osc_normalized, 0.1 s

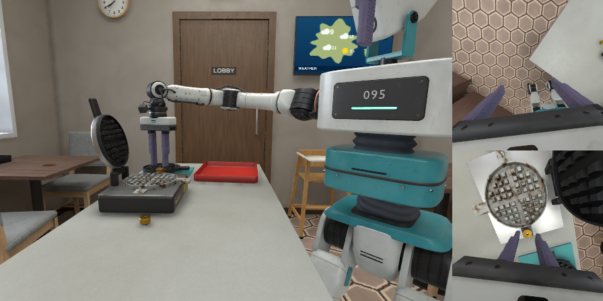R 404 -612 104, 0 1 -100, 37 -93 -1, 42. L 475 157 387, 0 0 -100, 0 -100 0, 128. Base. Camera 829 217 290, -67 -73 -15, -74 67 1

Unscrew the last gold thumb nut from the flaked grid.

[0.000, 0.000, 0.000, 0.000, 0.000, 0.000, 0.35, 0.000, 0.000, 0.000, 0.000, 0.000, 0.000, -1.00, 0.000, 0.000, 0.000]
